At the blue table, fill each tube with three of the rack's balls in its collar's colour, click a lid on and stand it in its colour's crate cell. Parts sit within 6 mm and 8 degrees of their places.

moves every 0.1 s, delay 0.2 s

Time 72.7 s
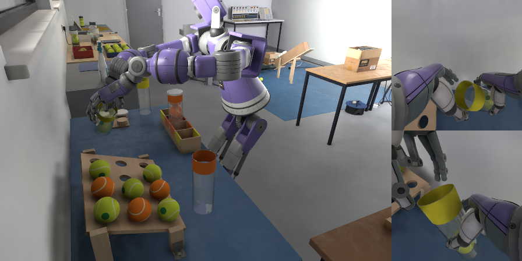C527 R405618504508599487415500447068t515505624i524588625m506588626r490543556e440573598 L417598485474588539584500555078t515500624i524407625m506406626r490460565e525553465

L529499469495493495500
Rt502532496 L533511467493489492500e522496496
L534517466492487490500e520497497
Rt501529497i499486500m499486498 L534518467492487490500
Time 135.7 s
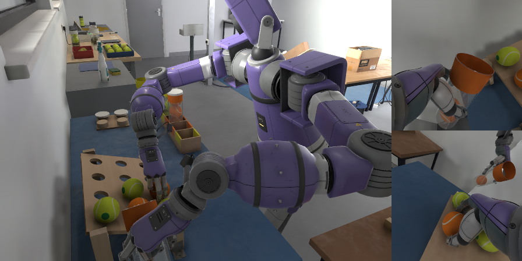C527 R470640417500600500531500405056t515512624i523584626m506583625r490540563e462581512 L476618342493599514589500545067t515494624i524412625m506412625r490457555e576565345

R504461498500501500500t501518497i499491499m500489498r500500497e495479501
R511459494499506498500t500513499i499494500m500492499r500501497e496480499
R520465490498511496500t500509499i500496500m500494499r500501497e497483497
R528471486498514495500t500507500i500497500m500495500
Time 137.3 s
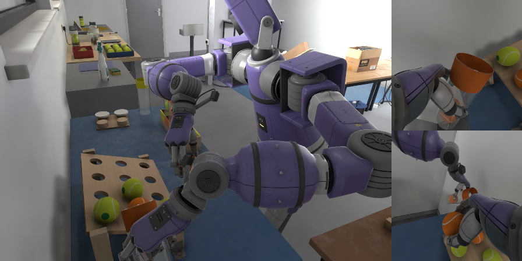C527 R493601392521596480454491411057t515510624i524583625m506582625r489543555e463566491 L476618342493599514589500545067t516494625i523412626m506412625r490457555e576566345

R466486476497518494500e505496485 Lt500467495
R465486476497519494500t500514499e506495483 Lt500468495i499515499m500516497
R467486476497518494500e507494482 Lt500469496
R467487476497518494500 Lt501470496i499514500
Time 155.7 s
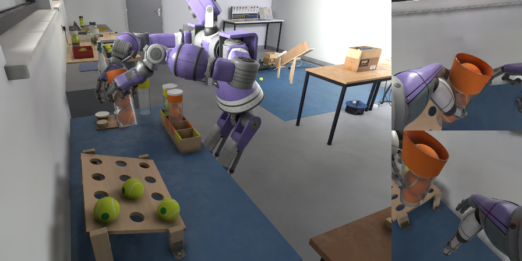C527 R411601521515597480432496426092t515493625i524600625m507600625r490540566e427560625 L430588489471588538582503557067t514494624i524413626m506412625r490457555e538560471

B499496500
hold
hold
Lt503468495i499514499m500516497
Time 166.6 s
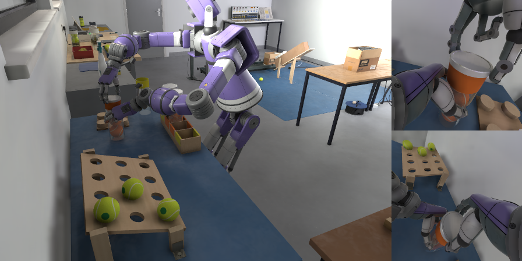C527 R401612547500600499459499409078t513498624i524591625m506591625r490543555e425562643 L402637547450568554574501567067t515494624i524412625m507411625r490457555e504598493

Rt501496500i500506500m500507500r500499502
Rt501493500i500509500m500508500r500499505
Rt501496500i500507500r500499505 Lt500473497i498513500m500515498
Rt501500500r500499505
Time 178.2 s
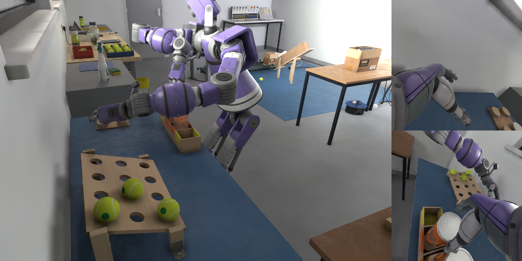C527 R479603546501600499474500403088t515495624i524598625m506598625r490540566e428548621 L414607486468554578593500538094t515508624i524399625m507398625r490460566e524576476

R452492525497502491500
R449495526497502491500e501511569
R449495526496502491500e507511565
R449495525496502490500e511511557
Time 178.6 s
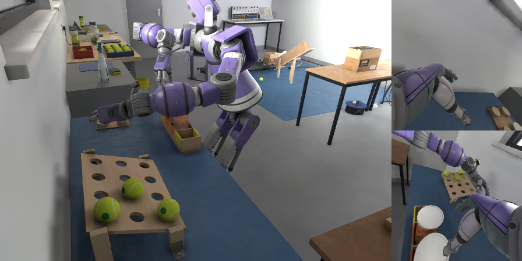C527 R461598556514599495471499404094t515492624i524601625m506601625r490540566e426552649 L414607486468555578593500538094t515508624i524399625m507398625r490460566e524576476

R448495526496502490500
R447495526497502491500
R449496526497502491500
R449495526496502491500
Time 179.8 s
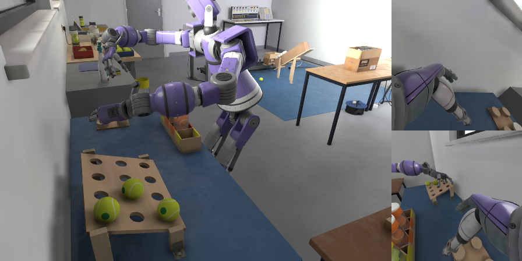C527 R400594592553581475461497408094t515492624i524601625m506601625r490540566e435565677 L414607486468555577593500538094t515508624i524399625m507398625r490460566e524576476

R497531546496502489500
R506534545496502490500
R510536544497502490500e515510519
R511535543497502490500
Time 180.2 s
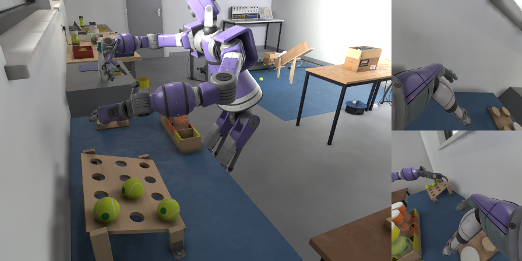C527 R397606611564569468457498410094t515492624i524601625m506601625r490540566e440572683 L414607486468555577593500538094t515508624i524399625m507398625r490460566e524576476

R511534540497502491500
R511533538497502491500
R509525530498501493500
R506517521499500495500
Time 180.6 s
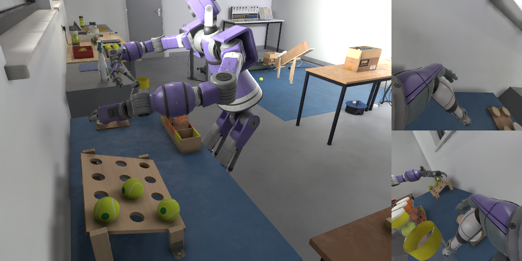C527 R402620628572558462454499411094t515492624i524601625m506601625r490540566e445576689 L414607486468555577593500538094t515508624i524399625m507398625r490460566e524576476

R503509511499500498500
R502504504500500499500
hold
hold
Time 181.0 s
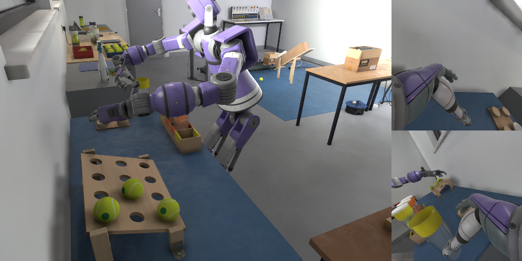C527 R404625634574554461454500411094t515492624i524601625m506601625r490540566e446578690 L414607486468555578593500538094t515508624i524399625m507398625r490460566e524576476

hold
R505503497
R512507494
R522514490
R529519487
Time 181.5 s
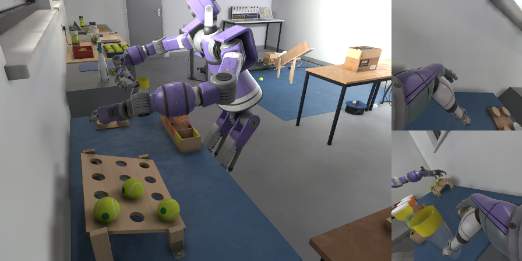C527 R406626633574555461454500411094t515492624i524601625m506601625r490540566e447578691 L414607486468555578593500538094t515508624i524399625m507398625r490460566e524576476

R531521486
R527519486
R521515489
R514510493
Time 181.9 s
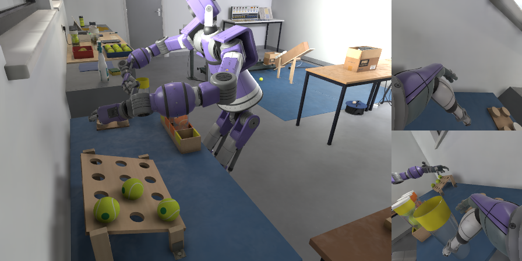C527 R418633628574554461454500411094t515492624i524601625m506601625r490540566e452579696 L414607486468555578593500538094t515508624i524399625m507398625r490460566e524576476

R507505497
R502502499
hold
Rt500506500i500494500m500495500
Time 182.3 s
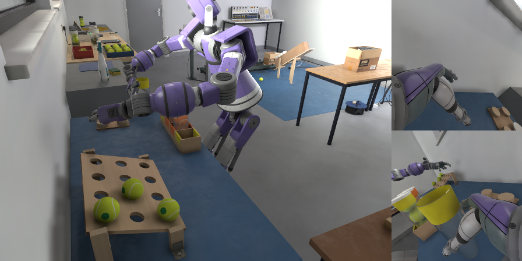C527 R423637625574555461454500411094t515492624i524601625m506601625r490540566e454579697 L414607486468555578593500538094t515508624i524399625m507398625r490460566e524576476

Rt500511500i500489500m500489500
Rt500511500i500489500m500488500
Rt500511500i500490500m500489500
Rt500504500i499498500m500498500
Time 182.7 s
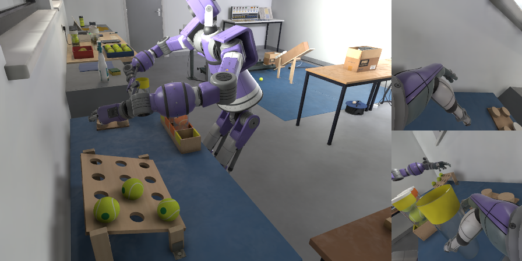C527 R423637625574554461454500411074t515502625i524591626m506591625r490540566e454579697 L414607486468555578593500538094t515508624i524399625m507398625r490460566e524576476

Rt501517500i499493500m500494499r500500498
Rt502530498i499487500m500488498r500500497
Rt502534496i499484500m500484498
R500496500t502534495i499482499m500483497r500500497 L501500499499501500500t500495500i500505500m499505500
R500490500r500500497 L503500497498502500500
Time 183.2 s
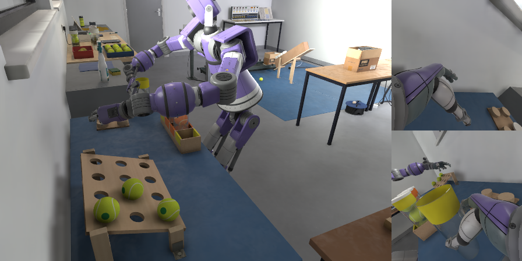C527 R423637625574554461454500411068t515506625i524589626m506589625r490540563e454579697 L414607486468555578593500538094t515508624i524399625m507398625r490460566e524576476

R500482495501501501500 L506499494495505500500i500504500m500505500
R501474487502503502500r500501497 L510499490490508501500t500496500i500503500m500505500
R501475474505507503500 L513498487487510501500t500493501i500504500r500500499
R502484461508511504500 L515498485486511501500t500499500i500501500m500502500r499500500
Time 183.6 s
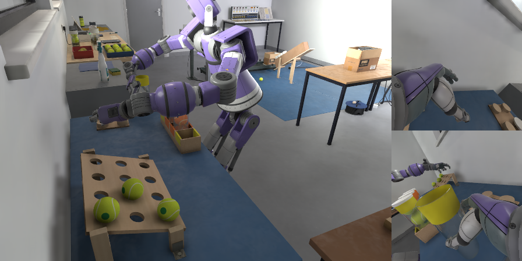C527 R423630622573556461452501412067t515506625i524588626m507589625r490541560e455576699 L417607484473561575595504531082t515502624i524405626m506404625r490460566e524575476

R503491451510513506500r500501497 L516498485486512501500t500493500i500503500m500504500r500500499
R503493446510514507500e490494493 L517499485485513501500t500484500i500508501m500509500r500500497
R503494445510514507500 L516499485485513501500t500502500i500499500m500499501r500500501
R503494447509514507500 L515499485486512501500m500496500
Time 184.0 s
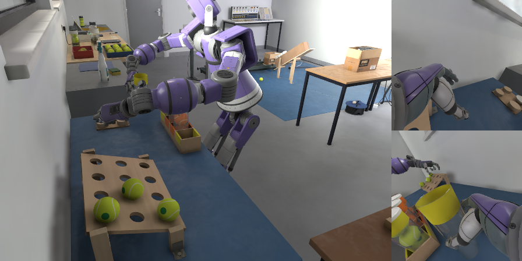C527 R423626603561567458437508422067t515506625i524588626m507589625r490542557e453573698 L424607477484575564599510513067t515493625i524410626m506410625r490460565e524573476

R503494448509513507500 L515499486486512501500i500495499r500500502e500490498
R504494449509513507500 L515498486486512501500
R504494448510513507500 L516499486486512500500
R502494448510514507500 L516499487486511501500
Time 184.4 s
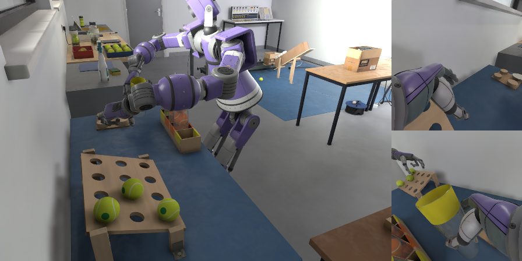C527 R424624581546578458423512437067t515506625i524588626m507589625r490542556e443572688 L431607470493587549599513493078t515500625i524407625m506407625r490460566e524570475

R501495446510515507500e469504440 L516499486486512501500
R502494443510515507500 L516499486485513501500
R503494444510515507500 L516499486485512501500
R503495443511515507500 L518499486485512501500
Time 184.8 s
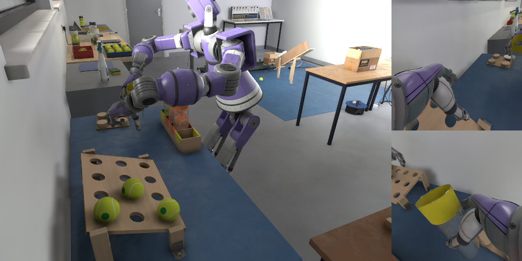C527 R424621559530588462411511456067t515506625i524588626m507589625r490542556e430574664 L438607464498595530596511473079t515500625i524406625m506406625r490460566e525567474

R503496444511515507500e494493415 L517499486486512501500
R503496444511514508500e503489414 L516500487486512501500
R503495444511514508500e512488416 L514500488487511500500
R504496449511513507500e520490422 L510501492491507500500
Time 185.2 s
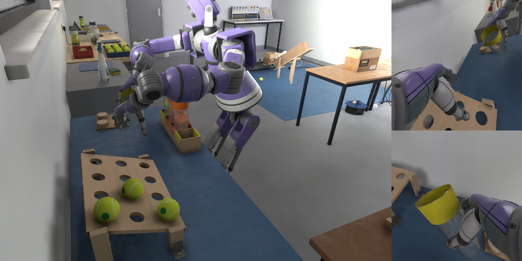C527 R425619535514595471403507477067t515506625i524588626m507589625r490542556e427572629 L445607457500600509589505455079t515500625i524406625m506406625r490460566e529565474

R503496456509512506500e525491434 L506499495495504500500
R502499469506509504500 L503500498
R501500482504505502500
R500501492
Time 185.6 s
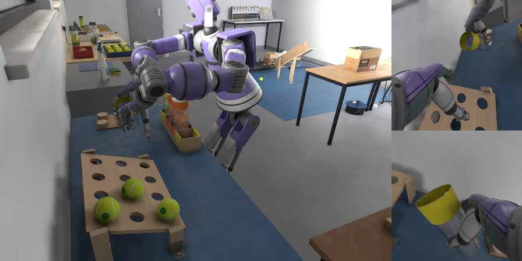C527 R426618516502598482400501494067t515506625i524588626m507589625r490542556e436568601 L448607454500600500585500448079t515500625i524406625m506406625r490460566e531564473

hold
hold
hold
hold
B501504500
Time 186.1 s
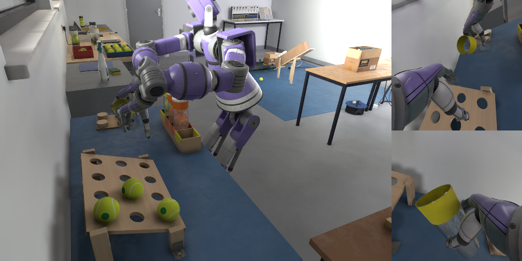C527 R426618514501599484400500496067t515506625i524588626m507589625r490542556e438568598 L448607454500600500585500448079t515500625i524406625m506406625r490460566e531564473

B503509500
B506516500
B508522500
L500501498 B509527500
B510530500
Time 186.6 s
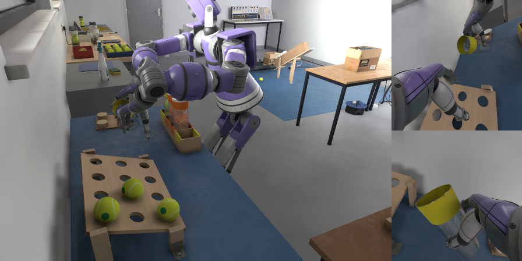C527 R426618510501599484400500495067t515506625i524588626m507589625r490542556e438568592 L449607449500600500585500448079t515500625i524406625m506406625r490460566e531564467

B512533500
B512535501
B513536501
B512535500
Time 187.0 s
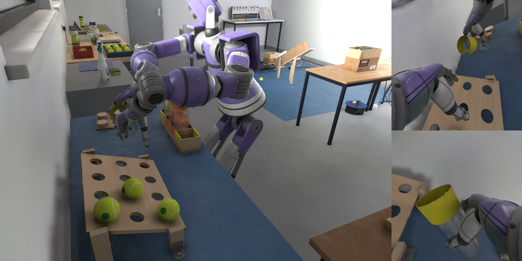C527 R427618496501599484400500495067t515506625i524588626m507589625r490542556e439568577 L450607435500600500585500448079t515500625i524406625m506406625r490460566e532564452

B512534500
B510531500
B509526500
B508521500
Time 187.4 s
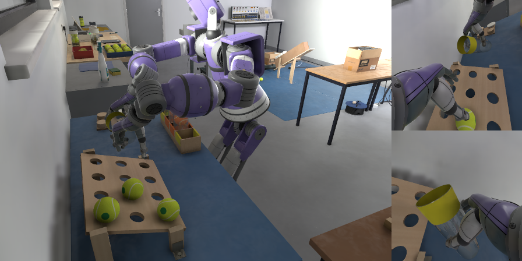C527 R428618479501599484400500495067t515506625i524588626m507589625r490542556e440568562 L451607419500600500585500448079t515500625i524406625m506406625r490460566e534564437

B506516500
B503510500
hold
hold
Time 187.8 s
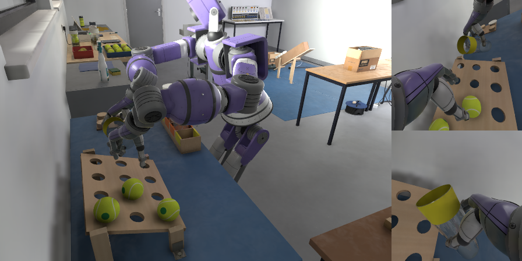C527 R428618470501599484400500495067t515506625i524588626m507589625r490542556e440568554 L451607410500600500585500448079t515500625i524406625m506406625r490460566e534564429

hold
hold
hold
hold
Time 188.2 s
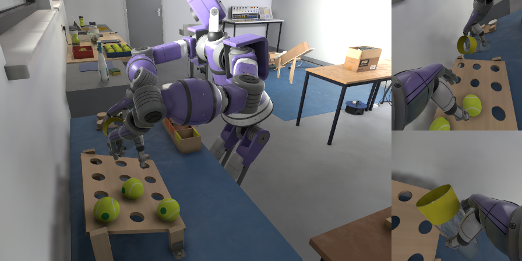C527 R429618471501599484400500495067t515506625i524588626m507589625r490542556e440568554 L451607410500600500585500448079t515500625i524406625m506406625r490460566e534564430

hold
hold
L500505500
L500511499
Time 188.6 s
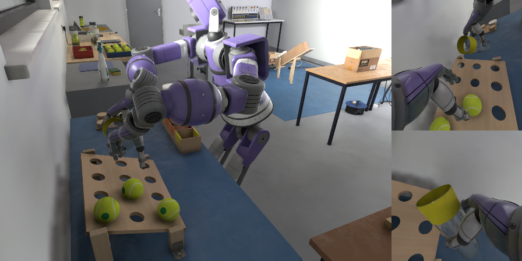C527 R429618470501599484400500495067t515506625i524588626m507589625r490542556e441568554 L451607410500600500585500448079t515500625i524406625m506406625r490460566e534564429

L499520499
L499529499
L499534500
L500534499
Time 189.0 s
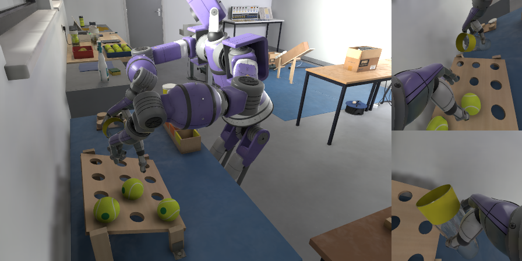C527 R429618470501599484400500495067t515506625i524588626m507589625r490542556e440568554 L451613410500600500585500448079t515500625i524406625m506406625r490460566e534567430

L500531499
L500528500
L500520501
L500513500
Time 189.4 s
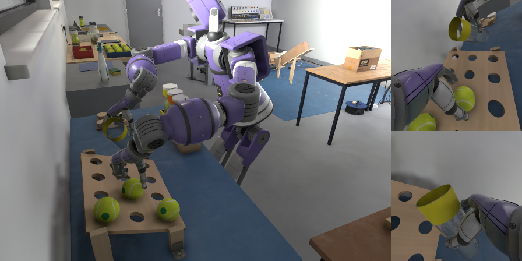C527 R429618470501599484400500495067t515506625i524588626m507589625r490542556e440568554 L451627409500600500585500448079t515500625i524406625m506406625r490460566e533573431

L500507500
hold
hold
Li500504500m500503500
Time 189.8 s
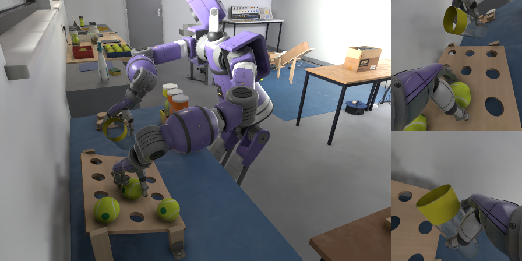C527 R429618470501599484400500495067t515506625i524588626m507589625r490542556e440568554 L451632410500600500585500448079t515500625i524406625m506406625r490460566e532574431

Rt503533495m499483498r500501500 Lt500494499i500509500m500509500
Lt500490499i500511500m500512500
Lt500490499i500506500m500505500
Lt499495500i500504500m500504500
Lt500494500i500504500
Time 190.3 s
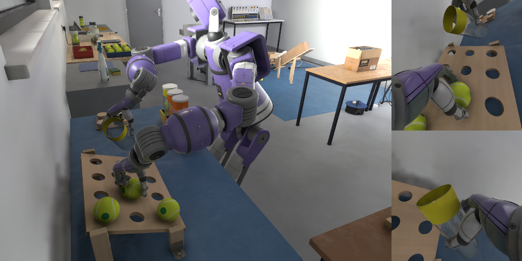C527 R429618470501599484400500495067t516506625i524588626m506588625r490543556e440568554 L451632410500600500585500448063t516493624i524416625m506416625r490460566e532574431

Lt501481499i499510499m500510498r500500497
Lt502468496i499515499m500515497
L500499500t502467494i499516498m500516496r500500497
L500494500t502469494i499517498m500516496r500500497
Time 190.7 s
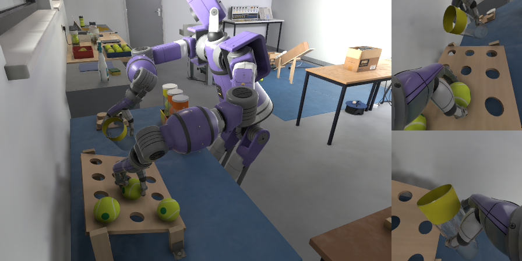C527 R429618470501599484400500495067t516506625i524588626m506588625r490543556e440568554 L451632410500600500585500448059t515491624i524417625m506417625r490460565e532574431

L500487500t502473495i498515498m500515497
L500474500t501480497i499512499m499511498r500500497e504487498
L499464501t501486498i499509499m499508499r500499497
L496461506503497499500t501489500i499506500m500506500
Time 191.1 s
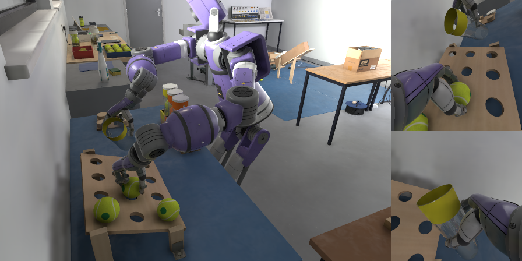C527 R429618470501599484400500495067t516506625i524588626m506588625r490543556e440568554 L451629410500600500585500448055t515489624i524419625m507418625r490460561e533572430

L492464511505494498500t501492500i499505500m500504500r500499497
L487469515508490498500t500493500i500504500m500503500r500499498
L485476518510487498500t500491499m500504499r500499499
Rt501533495 L484479520511486498500t501485499i500507500m500507499
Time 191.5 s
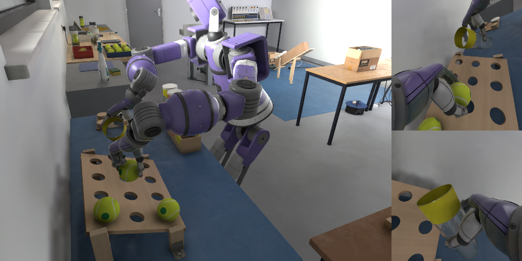C527 R429618470501599484400500495067t516506625i524588626m506588625r490543556e441568554 L449613413501600505589501453058t516491625i523418625m506418625r490459557e533567430

L483479521512486497500t501481498i499509499m500509498
L483480521512487497500t501481498r500499499
L483480521512487498500e494491500
L484480521511486498500t501482498e497492500
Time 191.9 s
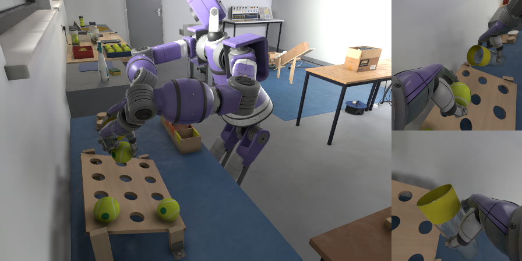C527 R429618470501599484400500495067t515506625i524588626m506588625r490543556e441568554 L442603422503598522596503473058t516491624i524419625m506418625r490458557e530565430

L484481521511486498500t501484499m500508499e497495500
L485485522511486498500t501486499i499507500m500507499
L487489521511487497500t500487499m500506499
L490495521508491498500i499506499
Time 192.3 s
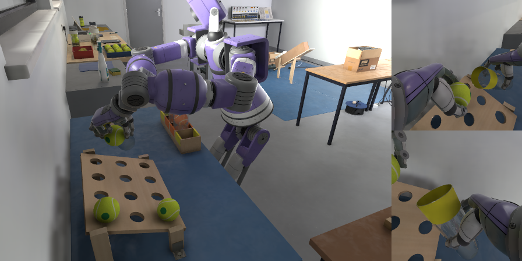C527 R429618470501599484400500495067t515506625i524588626m506588625r490543556e440568554 L435595432500593538600503493057t516491624i524419625m506418625r490457556e529562430

L492502521505495499500t500488499
L495509521502497500500
L497513521
L499513518
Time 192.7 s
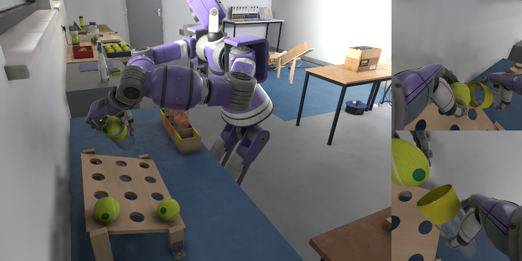C527 R429618470501599484400500495067t515506625i524588626m506588625r490543556e440568554 L431594441498588547600500505058t515491624i523419625m506418625r490457556e529563430

L499509512t501486499i500506500
L499505506
hold
hold
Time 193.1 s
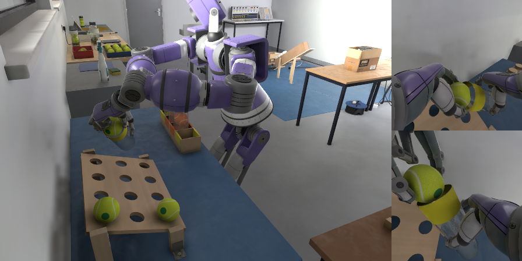C527 R429618470501599484400500495067t515506625i524588626m506588625r490543556e440568554 L430599448497588547600500506058t515491624i524418625m506418625r490457556e529565430

hold
Rt500533495 Lt500493500i500503500m500503500
Lt499500500i499500500m500501500
Lt500501500i500499500m500499500
Lt500501500i500498500m500498500
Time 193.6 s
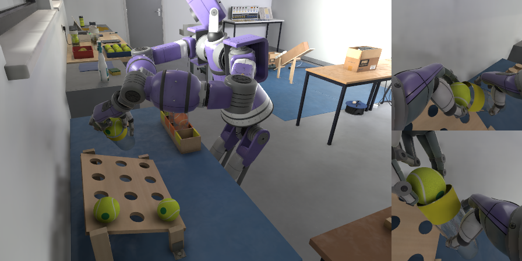C527 R429618470501599484400500495067t514506625i524588626m506589625r490543556e440568554 L430599448497588547600500506059t515492624i524418625m506417626r490457556e529565430

Lt501501500i500498500m500498500
Lt500502500i500497500m500497500
Lt500508500i500492500m500492500r500502504
Rt503534495 Lt500506500i500491500m500492500r500501505
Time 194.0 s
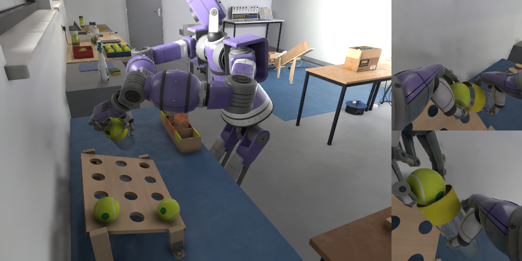C527 R429618470501599484400500495067t513506625i524588626m506589625r490543556e440568554 L430599448497588547600500506064t515494624i524415625m506415626r490457556e529565430

Li500494500r500501505
Lr500501505
L501498498r500501505
L501494493r500501504
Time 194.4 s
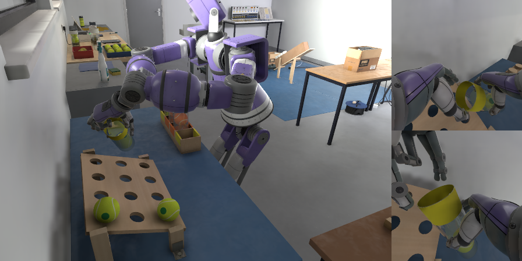C527 R429618470501599484400500495067t513506625i524588626m506589625r490543556e440568554 L430599448497588547600500506078t515500624i524407625m506407626r490459562e529565430

L503490485499501500500
Rt504533495 L508487476498503500500
L517492469496507501500
L526503468493512502500e514498499
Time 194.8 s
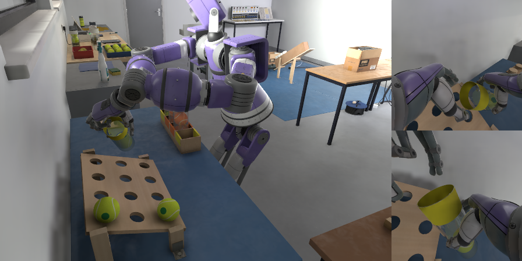C527 R429618470501599484400500495067t514506625i524588626m506589625r490543556e440568554 L432595442498589546600501504078t515500624i524407625m506407626r490460566e530563430

L533512468491514503500e516499497
L535515468490515503500
L535517469490516503500
L536516468489516503500
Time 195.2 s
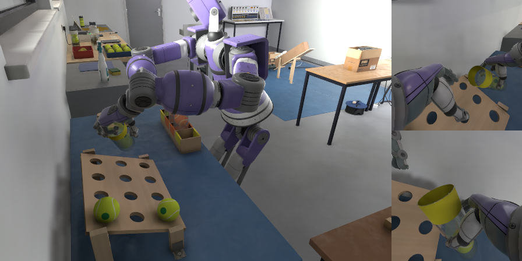C527 R429618470501599484400500495067t515506625i524588626m506588626r490543556e440568554 L444599428502594535599504485078t515500624i524407625m506407626r490460566e536564429

L536517468490516503500
L535516469490515503500
L537516468490516503500
L537516468490516503500
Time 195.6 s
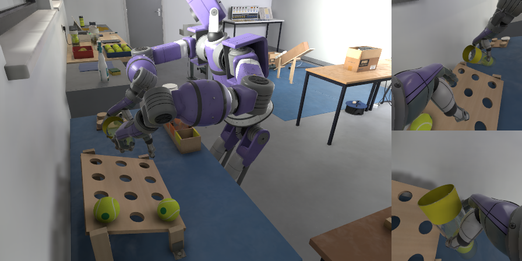C527 R429618470501599484400500495067t515506625i524588626m506588626r490543556e440568554 L460606413503598520592505462078t515500624i524407625m506407626r490460566e542565429

L534516471490515503500
L532515472490514502500
L525511478492511501500
L517507485495507501500e502497500
